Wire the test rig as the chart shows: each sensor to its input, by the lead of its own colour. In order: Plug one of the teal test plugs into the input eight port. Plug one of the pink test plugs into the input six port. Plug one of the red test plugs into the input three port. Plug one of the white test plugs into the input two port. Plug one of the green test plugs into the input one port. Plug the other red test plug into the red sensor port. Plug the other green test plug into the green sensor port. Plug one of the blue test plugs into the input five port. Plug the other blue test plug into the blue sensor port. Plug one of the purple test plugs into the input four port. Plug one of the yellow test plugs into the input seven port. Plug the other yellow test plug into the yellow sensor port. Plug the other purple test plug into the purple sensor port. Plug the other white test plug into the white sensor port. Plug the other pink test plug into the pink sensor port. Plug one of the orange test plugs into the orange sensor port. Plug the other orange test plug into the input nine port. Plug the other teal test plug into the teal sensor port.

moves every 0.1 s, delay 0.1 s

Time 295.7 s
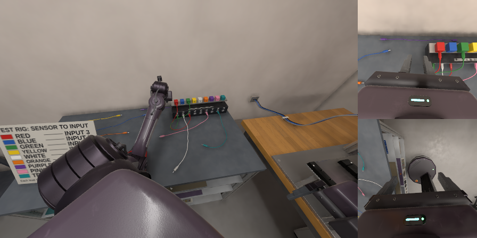C545 R575589252500600500525500403110e604507184 L473619408497580560600500506030e455621299 E542545

L473511504498515500500
L472511505498515500500
L472511504498516501500
L472511504498516501500
L471511504498515501500
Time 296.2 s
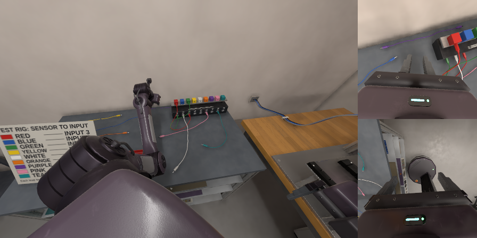C545 R575589252500600500525500403110e604507184 L459626411514582555597499476030e474618302 E542545

L471510504498515501500
L475510502498516502500
L479510502497516502500
L482510502497515502500
L484510502497514503500
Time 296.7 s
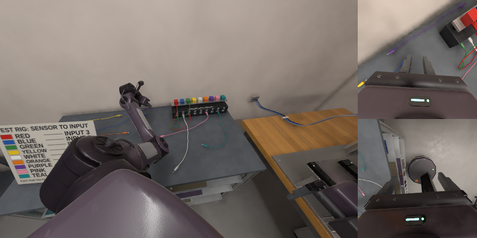C545 R575589252500600500525500403110e604507184 L445632413528585545585500447030e474610315 E542545

L487510501496515504500
L489510501496515504500
L490511501496515504500
L491511501497515504500
L491510501497514504500
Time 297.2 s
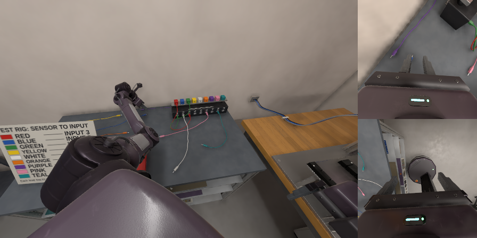C545 R575589252500600500525500403110e604507184 L438639415533590529566500425030e463604323 E542545

L491510501497514505500
L491509501498513504500
L493507500499510503500
L496504500499507503500
L498503499499504502500
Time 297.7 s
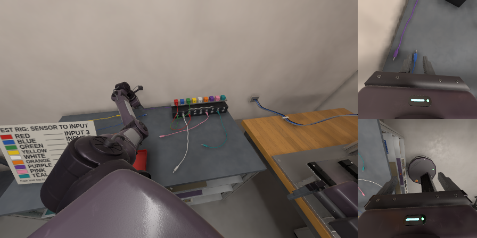C545 R575589252500600499525500403110e605507183 L433645416532593516545500410030e451598327 E542545

L499501499
hold
hold
hold
L500500499
L500503499
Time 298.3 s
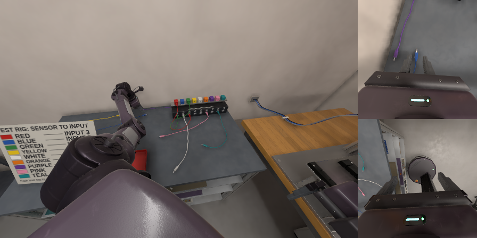C545 R575589252500600499525500403110e604507183 L433646416531594514543499410030e450598327 E542545

L499507499501501500500
L499510499
L499514500
L499516501
L499515500
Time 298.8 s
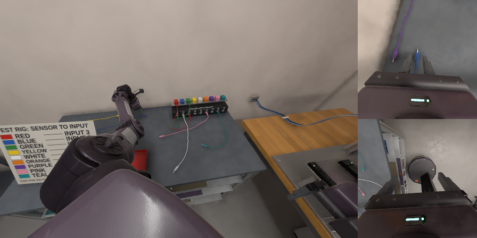C545 R575589252500600499525500403110e604507184 L432652417531594514542500409030e448598327 E542545

L500512498
L501508497
L501504498
L500502498
hold
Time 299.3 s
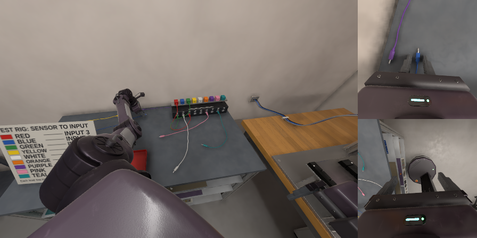C545 R575589252500600499525500403110e605507183 L432658417531594514542500409030e446598326 E542545

hold
L501498499500501500470
hold
hold
hold
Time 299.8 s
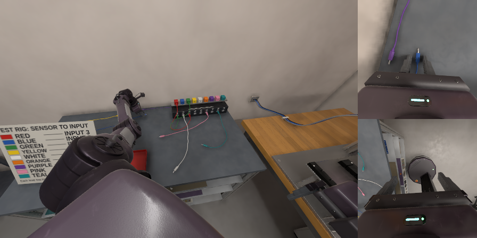C545 R575589252500600499525500403110e605507183 L432658417532594514541500409030e446597327 E542545

hold
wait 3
L500498498
hold
hold
hold
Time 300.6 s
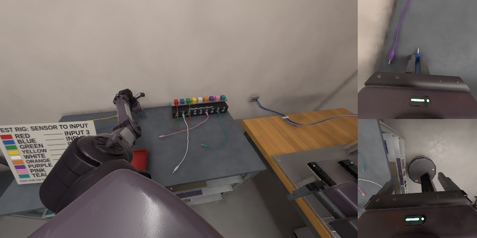C545 R575589252500600499525500403110e605507183 L432658417531594514541500409011e446597326 E542545

hold
hold
L500498498
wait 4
Le505502500
hold
L501494499501500499500
L501488499502500498500e507501500
L503479498503499496500
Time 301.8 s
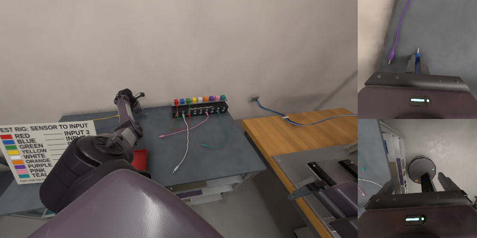C545 R575588252500600499525500403110e604507183 L432657417532594515541500409011e448598326 E542545

L507472497504498495500
L517469491505495496500
L528471483504490498500
L533474478503487499500
L534476476503487500500
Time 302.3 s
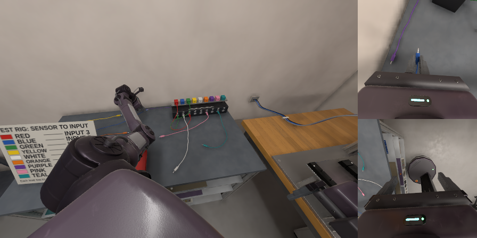C545 R575589252500600499525499403110e605507183 L439644414536590525549504413011e463605322 E542545

L534476477503487500500
L534475478503487500500
L534476478502487501500
L535478478502487501500
L537480480503488500500
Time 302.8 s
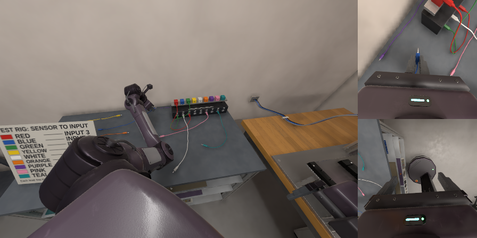C545 R575589252500600499525499403110e604507184 L457631402527588538570510429011e481614306 E542545

L539482482503489500500
L541485484503490501500
L542487485504491500500
L543491486504493500500
L545495488504495500500e464508492
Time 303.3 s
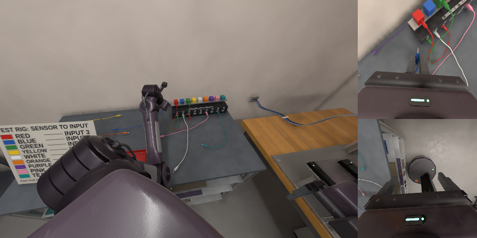C545 R575589253500600499525500403110e604507184 L479621393516586548583515446011e477623290 E542545

L547499489504495500500e462504500
L547500490504495500500e466499509
L547500489504496500500e470494518
L547501489504496500500e475490526
L546503491503495500500e483486532
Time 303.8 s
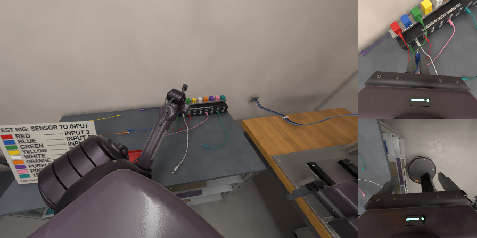C545 R575589253500600500525500403110e604507184 L505621387510582556588519456011e457624292 E542545

L544506494502493499500e495483536
L541511498500490498500
L538517503498487497500
L531520508497486496500
L524521510496485496500
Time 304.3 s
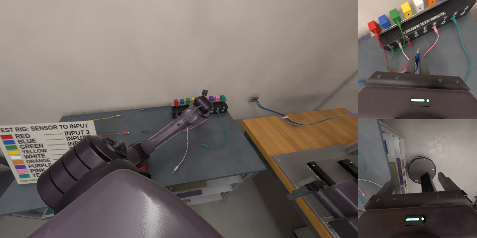C545 R575589253500600500525500403110e604507184 L529627385501581558594518473011e456615310 E542545

L519522512495485495500
L515522513495485494500
L514523512495486493500
L513524514495486493500
L512524519495487493500
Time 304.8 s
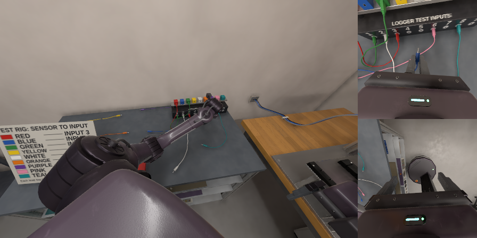C545 R575589252500600500525500403110e604507184 L540640391494587550600507500011e470612314 E542545

L509522525494488493500
L504517527492492495500
L499512526492497498500
L496506520494500499500
L496502512496501499500
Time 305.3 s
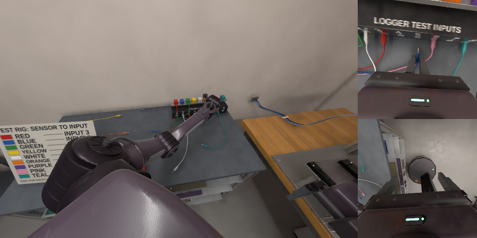C545 R575589252500600500525500403110e604507184 L543651405493593536598500518011e487604317 E542545

L497500505
hold
hold
hold
hold
hold
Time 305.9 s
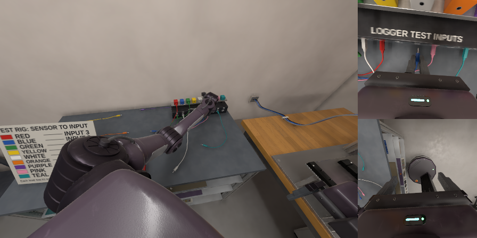C545 R575589252500600500525500403110e604507184 L543652408494594533599500517011e489601319 E542545

L498499499
L497500500
hold
L499499499
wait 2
L498499499
L496499500
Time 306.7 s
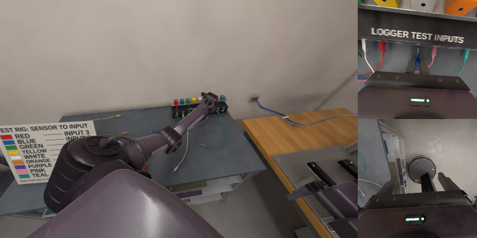C545 R575589252500600500525500403110e604507184 L542653408494594533599500517011e489601319 E542545

L496499501
L498498502
L499498502
L499499501
L498498502
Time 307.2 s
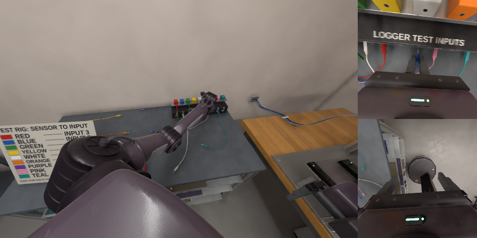C545 R575589252500600500525500403110e604507184 L541653410494594533599500517011e489600319 E542545

L498498502
L498499502
L498499503
hold
hold
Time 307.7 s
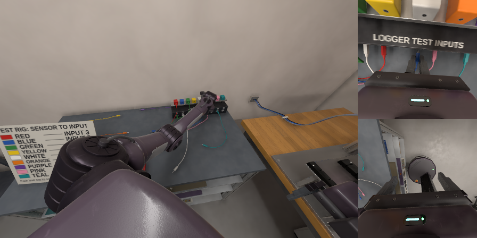C545 R575589252500600500525500403110e604507184 L541652411495594533599500517011e489599320 E542545

hold
L498499503
L497499506
L497499507
L496499507
L496499508
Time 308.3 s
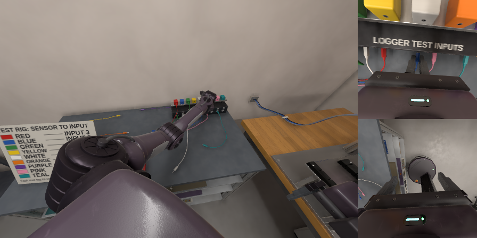C545 R575589252500600500525500403110e604507184 L541653413494594532599500517011e490597322 E542545

L496499509
L496499508
L496499508
hold
hold
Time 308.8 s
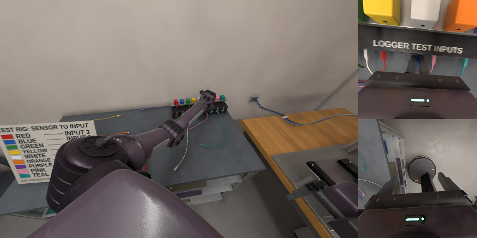C545 R575589253499600500525500403110e604507185 L540653415494595531599500517011e491595324 E542545

hold
L497499505
L497499503
L497498501
L497498500
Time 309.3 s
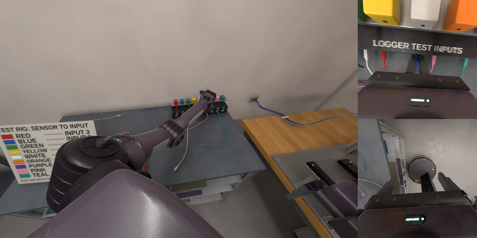C545 R575589253499600500525500403110e604507185 L541653414494595532599500517011e491595323 E542545

L497498499
hold
L497498499
hold
hold
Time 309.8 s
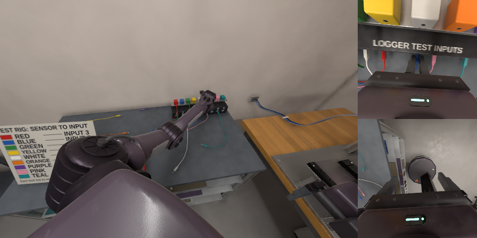C545 R575589252500600500525500403110e604507183 L540653413495594533599500516011e490597321 E542545

L498498499501499500519
hold
hold
hold
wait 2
L499500498
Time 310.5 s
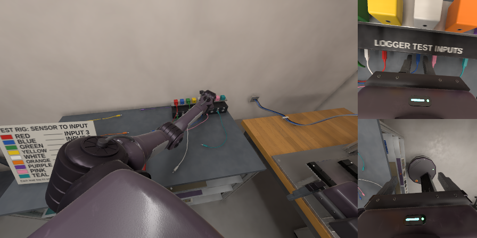C545 R575589252500600500525500403110e604507183 L540652414495594533599499517030e490597322 E542545

hold
hold
hold
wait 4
R499498499 L499497498
R499492499e500493502 L499492498e502490502
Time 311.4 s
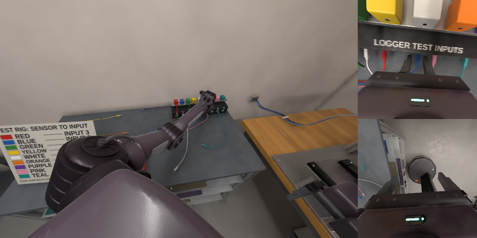C545 R575589252500600499525500403110e604507183 L540652413495594533598500517030e490597321 E542545

R499485499e500485502 L499485499e503481502
R499479499e500480502 L499478499e503476502
R499475498e500479502 L499474498e502476502
R499475499e500478502 L499474498e502475502
R499477499e500478502 L499476498e503475502
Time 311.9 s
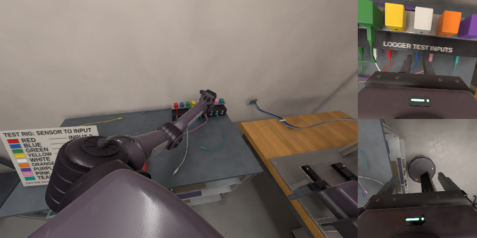C545 R575587252500600500525500403110e603507183 L541651413495594533598500517030e490598321 E542545

R499477499e500478502 L499477499e503475502
R500479499e500479503 L499478499e503475502
R500479499e501479503 L499478499e503475502
R499479499e500479503 L499478498e503475501
R499478499e500479503 L499478498e503475502
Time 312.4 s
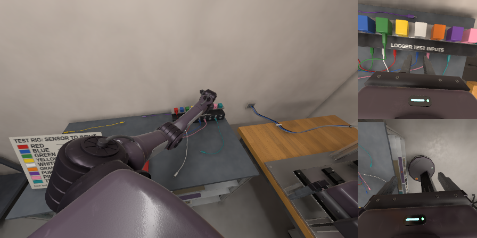C545 R575587252500600499525500403110e603507183 L540651413494594533598500517030e490598321 E542545

R499480499e501479503 L499480498e503475502
R499485499e502480504 L498484499e504475502
R499492499e501488504 L499491499e504482502
hold
hold
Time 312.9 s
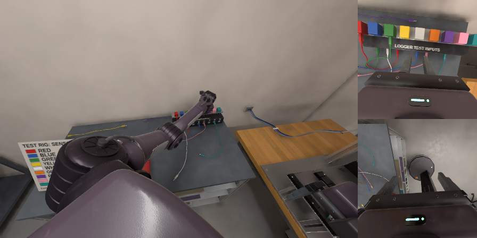C545 R575589252500600500525500403110e604507184 L541653413494594533598500517030e490597321 E542545

hold
hold
L498498498
L495498496501499500500
L490499493501497499500
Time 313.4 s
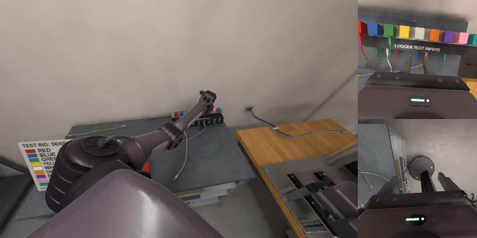C545 R575589252500600500525500403110e604507183 L540652413494594534598500517030e490597321 E542545

L483499488503494498500
L477499484505492498500
L469499479506489498500
L464498476507486498500
L462498474508485498500
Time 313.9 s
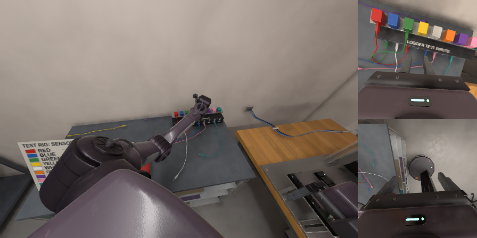C545 R575589252499600500525500403110e604507183 L528652405492591540595494532030e478609314 E542545

L462498474508485498500
L462498474507485498500
L462499474507485499500
L461502476507485500500
L460504478505484500500
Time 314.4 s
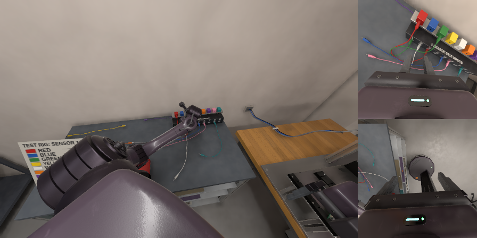C545 R575589252499600500525500403110e604507184 L506652390481584550580483557030e448616307 E542545

L461504481503483500500
L463504485502483501500
L464506489501484501500
L465509491499484500500
L466511493498484499500
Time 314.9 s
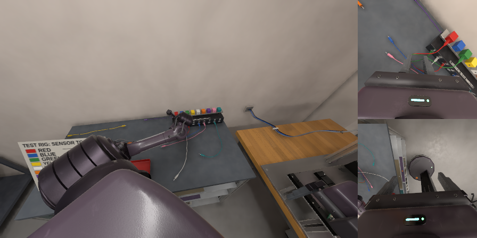C545 R575589252500600499525500403110e604507184 L488655382468583546562481577030e436611308 E542545

L467511495497484498500
L469512496496485498500
L471512497496485498500
L472512498497485498500
L473511498497486497500
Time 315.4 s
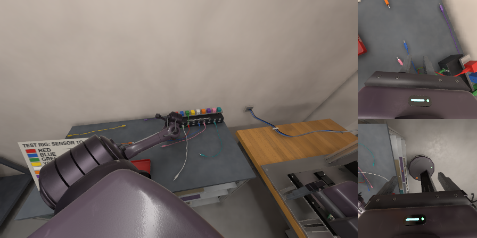C545 R575589252500600499525500403110e604507184 L471662380460587530535485592030e434613303 E542545

L473511498497486497500
L473511498497485497500
L476512498496485496500
L479513497495486496500
L486515497494489497500
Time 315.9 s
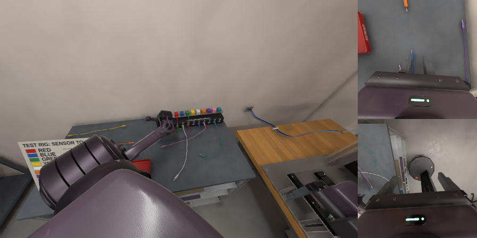C545 R575589252500600500525500403110e604507184 L457669380460591512508490599030e437616300 E542545

L494516496493493498500
L499512497495496499500
L501507497497497499500
hold
L500500498
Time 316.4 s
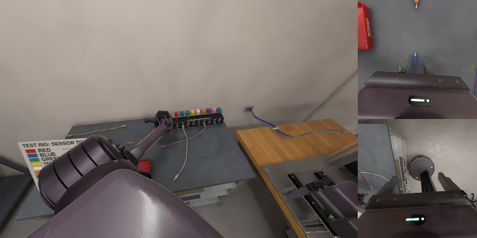C545 R575589252500600499525500403110e604507184 L454676378463593499496500600030e444618300 E542545

hold
hold
L501501499
L502503499
L503507498500501500500
L504510497
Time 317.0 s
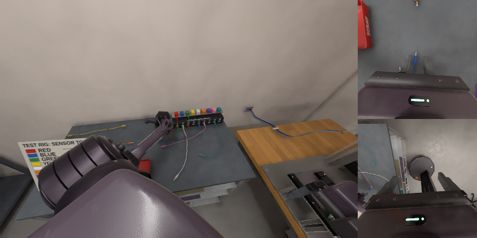C545 R575589252500600499525500403110e604507184 L455677379463593499496500600030e445618300 E542545

L505514497500501501500
L506517497
L504517497500501500500
L502514498
L500509498
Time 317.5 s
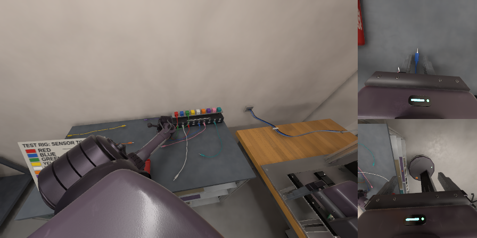C545 R575589252500600499525500403110e604507184 L457686378462593499498500600030e450620299 E542545

L499505498
L499502499
hold
hold
L500499499501500500470
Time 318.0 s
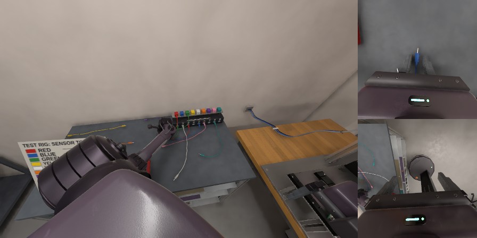C545 R575589252500600500525500403110e604507184 L457688378462593499498500600030e453621298 E542545

hold
L500499498500500500500
hold
hold
hold
